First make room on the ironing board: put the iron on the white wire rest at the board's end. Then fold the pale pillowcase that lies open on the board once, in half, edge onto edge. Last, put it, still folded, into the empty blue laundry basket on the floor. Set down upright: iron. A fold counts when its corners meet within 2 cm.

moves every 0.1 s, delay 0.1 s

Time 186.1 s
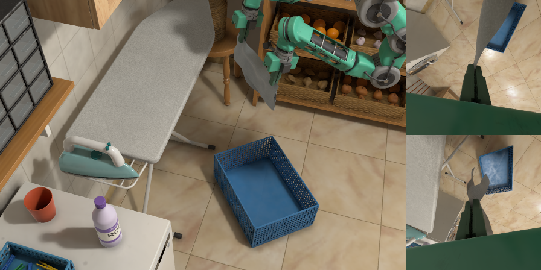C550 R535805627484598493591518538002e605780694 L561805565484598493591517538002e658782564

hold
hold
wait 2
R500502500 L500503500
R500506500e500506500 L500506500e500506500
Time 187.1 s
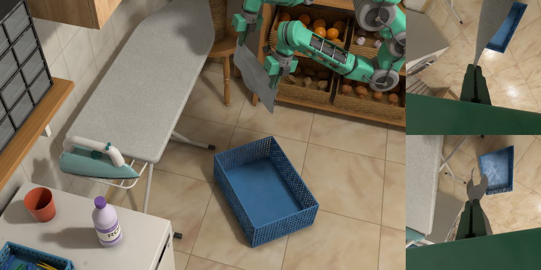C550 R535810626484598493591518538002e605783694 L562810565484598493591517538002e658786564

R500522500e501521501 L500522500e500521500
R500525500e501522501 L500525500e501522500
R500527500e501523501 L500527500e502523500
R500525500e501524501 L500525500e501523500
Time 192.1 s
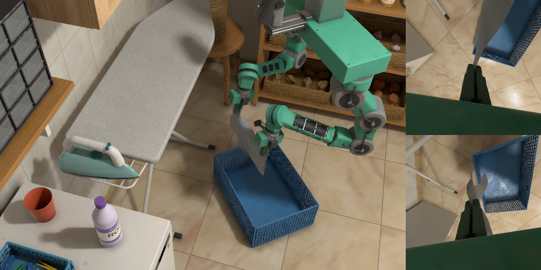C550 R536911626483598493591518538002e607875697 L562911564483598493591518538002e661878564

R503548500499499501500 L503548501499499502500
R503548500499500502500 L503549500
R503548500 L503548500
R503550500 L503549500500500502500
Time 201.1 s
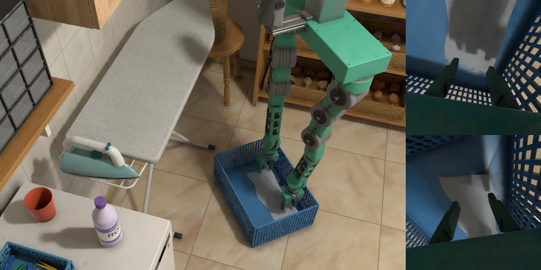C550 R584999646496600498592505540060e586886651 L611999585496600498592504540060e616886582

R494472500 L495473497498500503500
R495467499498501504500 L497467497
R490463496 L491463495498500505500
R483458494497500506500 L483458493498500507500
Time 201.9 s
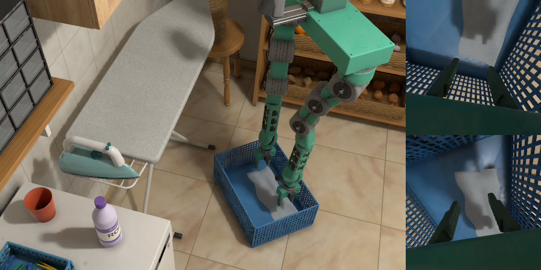C550 R578999643496600500592504539060e581872642 L604999582497600497592504539060e606872585

R465412487 L465413485498500511500
R462407487494500510500 L463407484
R462402486 L463402483498500512500
R461397486 L462397483
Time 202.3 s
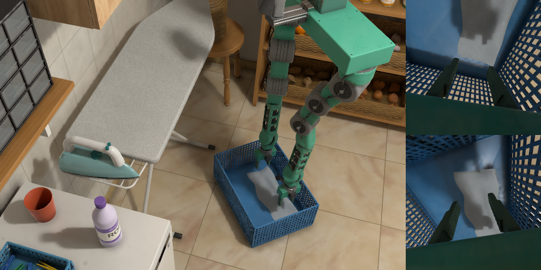C550 R579999643496600500592504539060e581872642 L605999583498600497592504539060e606872585

R458392485493500511500 L459393482
R454384483 L455385481497500513500
R449370481 L450371478
R444355479493500512500 L445356476497500514500
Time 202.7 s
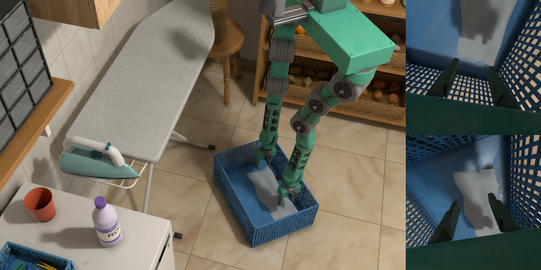C550 R579999644496600500592504539060e581872642 L605999583498600497592503539060e606872586

R439339478 L441340474
R434323475492500513500 L435324472496500515500
R429310474 L430310470
R426303472492500514500 L428303469
R425298472 L426299468496500516500
L426298468
R425297472
hold
hold
R500500500500500500500 L500500500500500500500
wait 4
R500499500 L500499500
R500496500e500496500 L500496500e500496500
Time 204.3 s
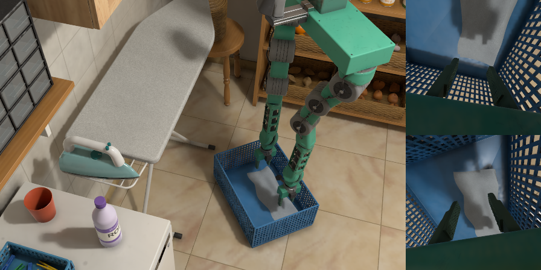C550 R579999644496600500592504539060e581872642 L605999583498600497592504539060e606872586

R500490500e500490500 L500490500e500490500
R500483500e500483500 L500483500e500483500
R500477500e501479500 L500477500e500479500
R500472500e501477499 L500472500e500477501
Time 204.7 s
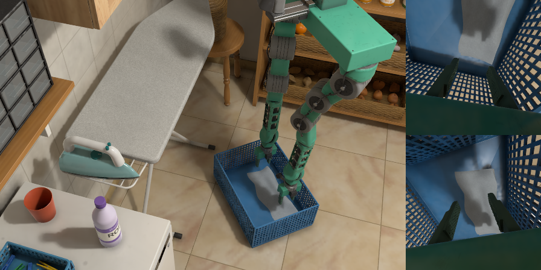C550 R579999644496600500592504539060e581868642 L605999583498600497592503539060e606868586

R500471500e501477499 L500471500e500477502
R500472500e501478499 L500472500e500478501
R500472501e500478500 L501472499e500478500
R500472501e500478500 L501472499e500478500
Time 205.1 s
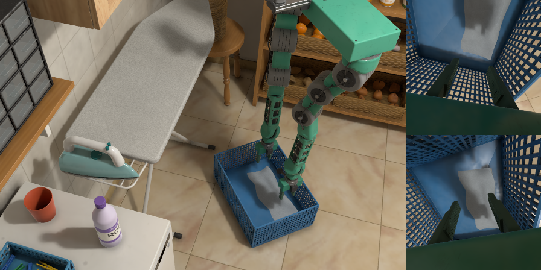C550 R579999643496600501592504539060e582858641 L605999583498600496592504539060e606857586

R500471501e501478500 L501471499e500478501
R500472501e500478500 L501472500e500478500
R500472501e500478500 L500472500e500478500
R500472502e500478500 L501472499e500478500
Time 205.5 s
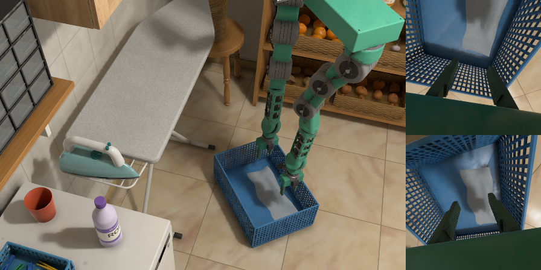C550 R579999643496600501592504539060e582848641 L605999583498600496592504539060e606847586

R500472501e501477500 L500472499e500477500
R500472501e501477500 L501472499e500478500
R500474501e500478501 L501474499e500478499
R500479501e499479502 L501479499e500479498
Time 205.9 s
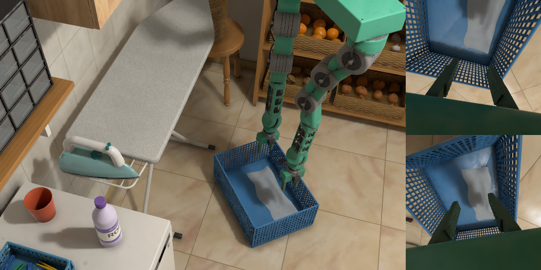C550 R579994643496600501592504539060e582838641 L605994583498600496592504539060e606837586

R500487501e499487501 L501487500e500487498
hold
L500500500
hold
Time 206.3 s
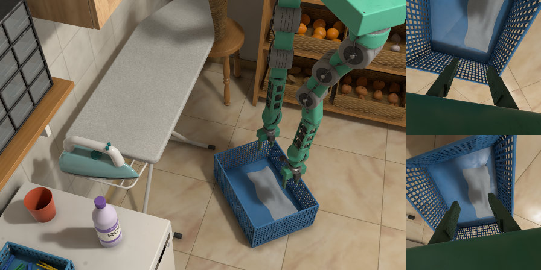C550 R579990643496600500592504539060e581832642 L605990583498600497592503539060e606832585

hold
hold
hold
L499500500500502500500
L498501501501504501500
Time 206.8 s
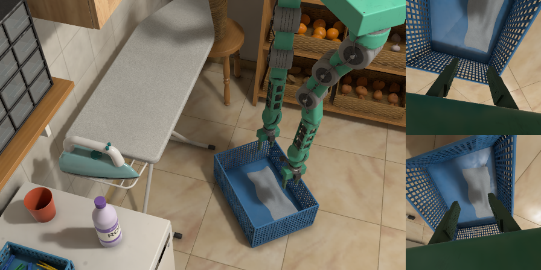C550 R579990644496600500592504539060e581832642 L605990583498600497592503539060e606832585

L497501501501506501500
L497501500501508501500
L495502500501511501500
L494502501501513502500
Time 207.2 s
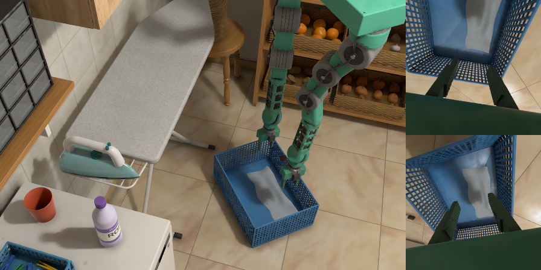C550 R579990644496600500592504539060e581832642 L604990583496600498595504529060e606832585

L492502501502515503500
L492503501502517503500
L492503501502519503500
L491502501501522504500
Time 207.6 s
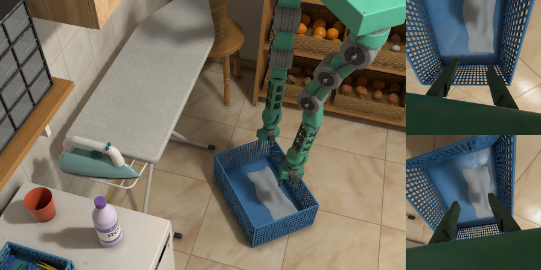C550 R579990644496600500592504539060e581832642 L601991583492600502599508506060e607833582

L489502501501524505500
R500500500 L489502501501526506500
L490502500501527507500
L489502500500528508500e510505488
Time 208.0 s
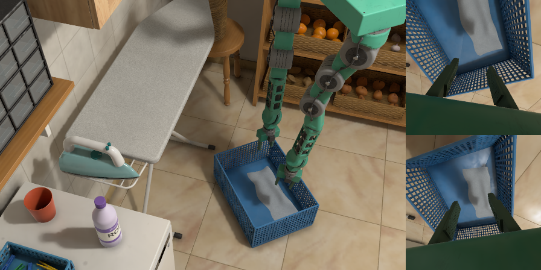C550 R579990644496600500592504539060e581832642 L597992584487599508594515471060e608834577

L489501500499530508500e508505489
L488500500498532509500e509504489
L489500500498534510500e511504489
L490499499497535511500e513504489
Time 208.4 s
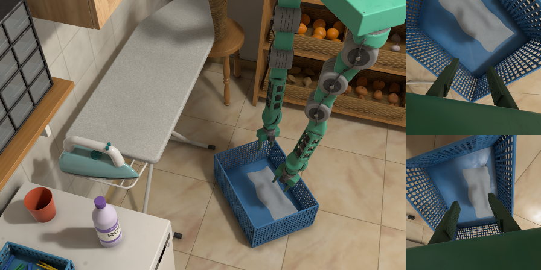C550 R579990644496600500592504539060e581832642 L593992583481597513574523437060e612836573

L492498498496535512500e514504490
L492497498494537513500e516504490
L492497498493538514500e517504491
L493496498492538514500
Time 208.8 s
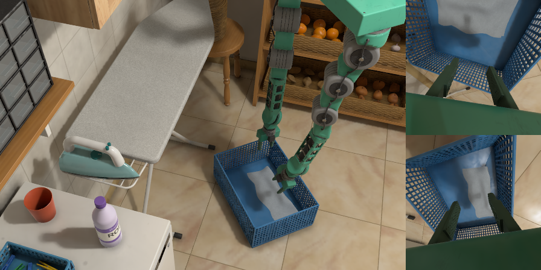C550 R579990643496600500592504539060e581832642 L588991583472594520520526405060e618838568

L494496497491539514500
L495495497490540515500
L497494497489539516500
L499493497488540516500
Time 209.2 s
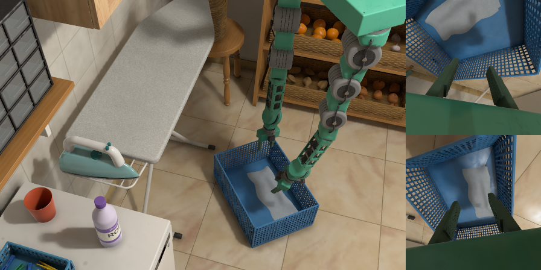C550 R579990644496600500592504539060e581832642 L586990582467591524467513406060e625839566

L500493497487540516500
L500493497487539516500
L501493497486539516500
L503493496485540517500
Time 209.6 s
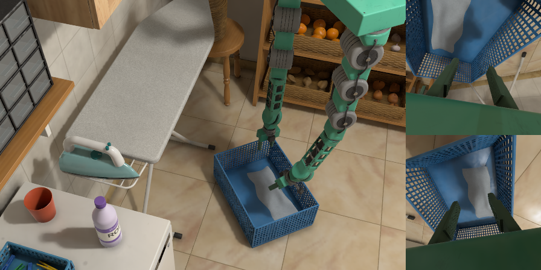C550 R579990643496600500592504539060e581832642 L586986580461587529417481447060e633839566

L505493497484539516500
L506493497483538516500
L507493497483539515500
L508493497484538514500
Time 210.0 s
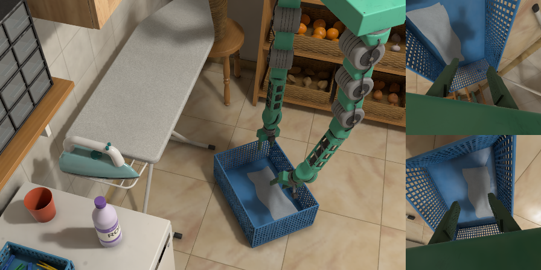C550 R579990644496600500592504539060e581832642 L588984579459586531411455506060e640839568

L508493497484537514500
L509494497484536514500
L510494498484535513500
L511494498484534512500
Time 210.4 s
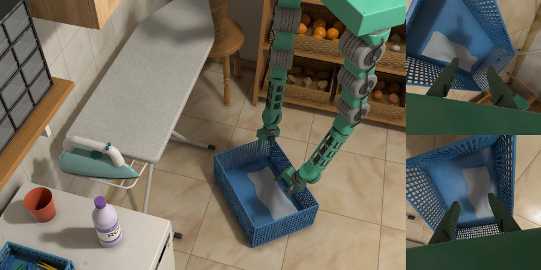C550 R579990643496600500592504539060e581832642 L591981578459585533435448555060e645838573

L511494498485532511500
L511495498486532510500
L512495498486531509500
L512495498487530509500
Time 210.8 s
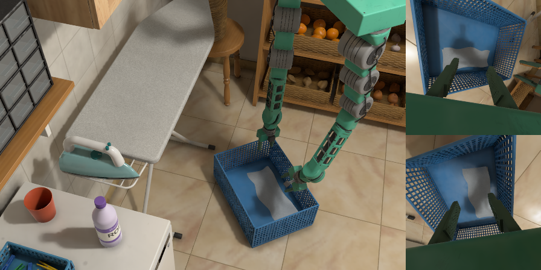C550 R579990644496600500592504539060e581832642 L597978577462587533485459590060e650837578

L512495498488528508500
L511495498489526507500
L511496499490525506500
L510496499491523505500
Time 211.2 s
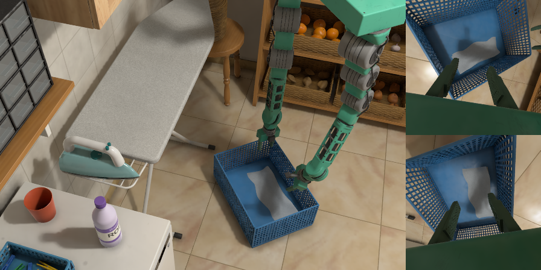C550 R579990644496600500592504539060e581832642 L602976577466588532527476593060e652835585

L510496499492522505500
L510496498492520504500
L509497500493518503500
L508497500494516503500
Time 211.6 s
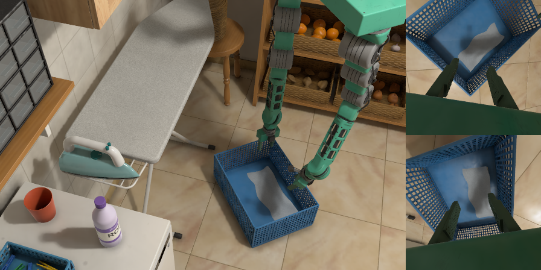C550 R579990643496600500592504539060e581832642 L605974576470590532553488584060e652833589

L508497499495514503500
L506497499496512502500
L504498499497510502500
L504498499498508501500
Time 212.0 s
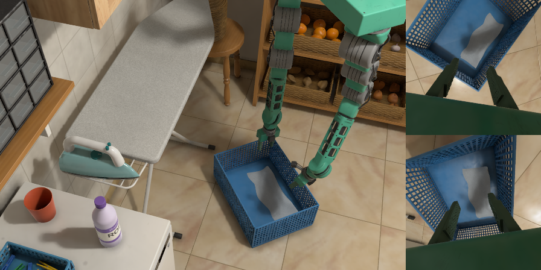C550 R579990644496600500592504539060e581832642 L609973576473591531572498570060e653832593

L504499500498506501500
hold
L501500500499501500500
hold
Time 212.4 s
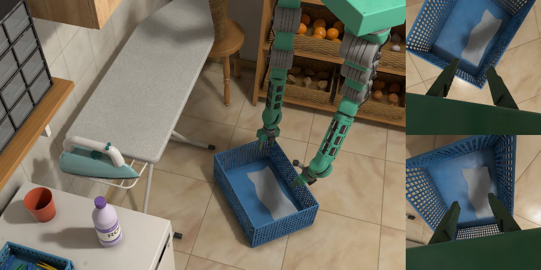C550 R579990644496600500592504539060e581832642 L610973576474592531577500564060e652832594

hold
hold
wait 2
R500500499500498500500
R500500496499496500500
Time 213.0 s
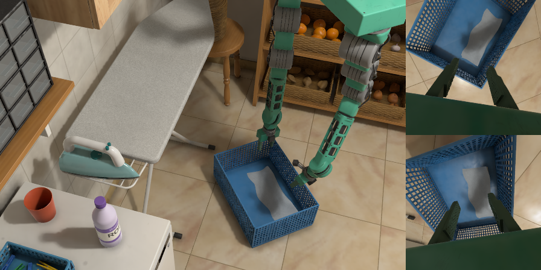C550 R579990644496600500592504539060e581832642 L610973576475592530577500564060e653831594

R500500493498493500500
R499501490497490500500
R499501488497487500500
R499500486496484501500
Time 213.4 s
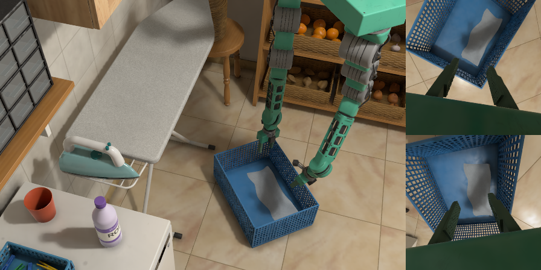C550 R579990641496600497587505548060e581832642 L610973576475592530577500564060e653831594

R499500482495481501500
R499500479495478501500
R500500478494476502500
R500499475493473503500
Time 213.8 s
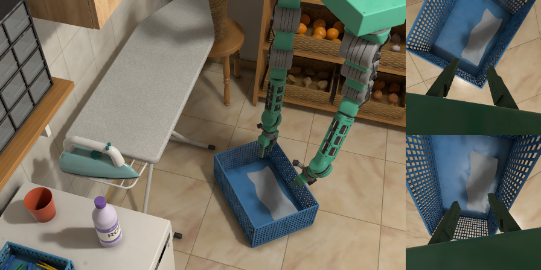C550 R579990634497599490571509570060e581832642 L610973576475592530577500564060e653831594

R501498473493470504500
R501497471492468505500
R502496470491465505500
R503495470491463507500e499502503
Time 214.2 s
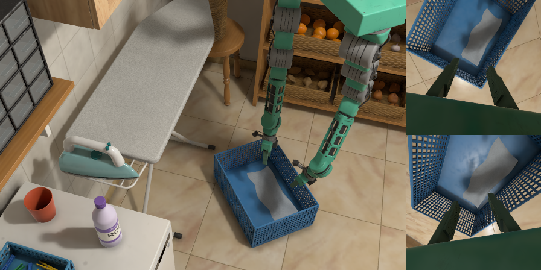C550 R579989621499597477528522593060e582833645 L610973576475592530577500564060e653831594

R504494468490461509500
R506493467489459510500
R507491467489457511500
R508490468488455513500e499502503
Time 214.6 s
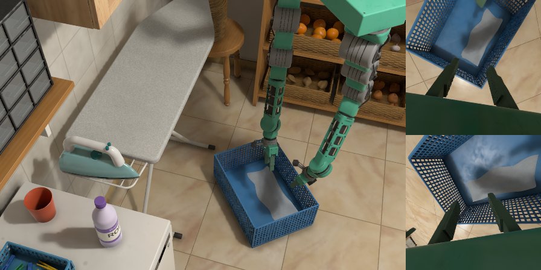C550 R582986607505593464469536588060e582834647 L610972576475592530577500564060e653832594

R508489468487454514500e499502504
R510488470487453516500e500502506
R511486471486452518500e501502507
R512486474485451519500e500502507
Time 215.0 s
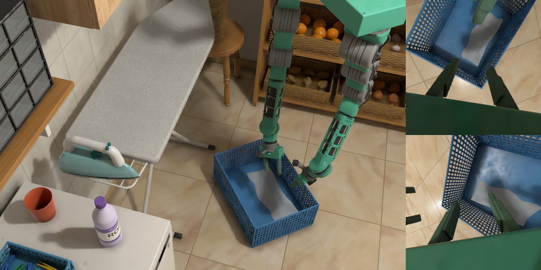C550 R586981594514587453415535538060e582835648 L610972576475592530577500564060e653832594

R512485477484451520500e500503507
R512485478483450522500e500502507
R513485481482450523500e501502507
R513485483481449523500
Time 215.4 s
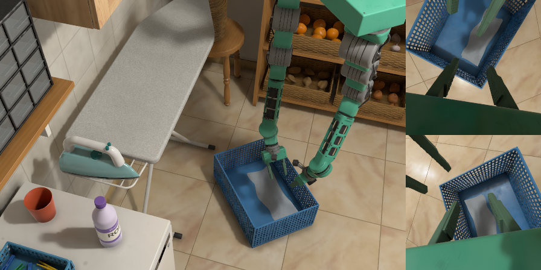C550 R591975584526581447407506463060e582836651 L610973576475592530577500564060e653832594

R512486487481449524500
R510486489481450525500
R510487493480450525500
R508488495480450525500
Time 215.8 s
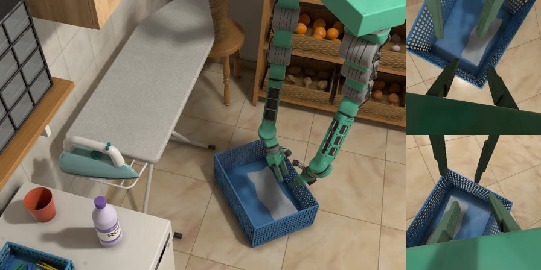C550 R596970579536577448453467418060e582837655 L610973576475592530577500564060e653832594

R506489497480450525500
R504490498480450525500
R502492502480450525500
R499493503480451524500
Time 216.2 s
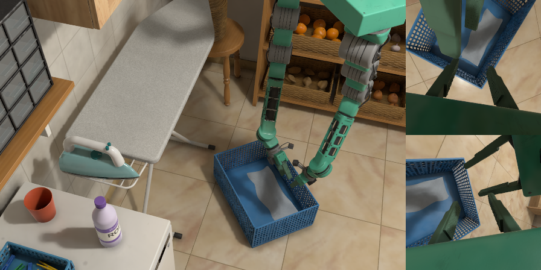C550 R599965578545578456542438433060e583838658 L610973576475592530577500564060e653832594

R497494506482452523500
R494494505483452523500
R491495506484453522500
R489496507485454521500
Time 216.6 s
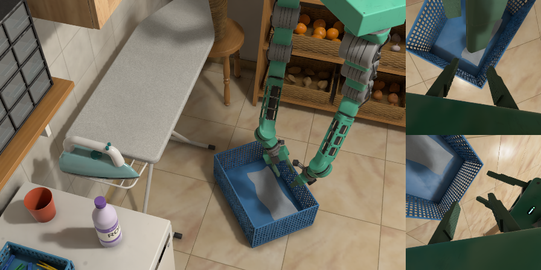C550 R597962580546583467587451499060e583838661 L610973576475592530577500564060e653832594

R487496508486455520500
R485495508487456519500
R483495508489457518500
R481495507491458517500
